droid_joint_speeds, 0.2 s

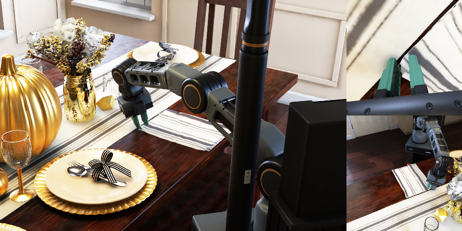R joints -28 62 43 -16 77 21, 638 244 785, 12 -25 -96, 16 -95 26, 18. Torso joints 335. Camera -1000 560 1620, 87 -23 -44, -24 -97 3

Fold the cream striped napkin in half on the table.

[0.00, -0.02, -0.03, 0.00, 0.04, -0.01, 0.81, 0.000]
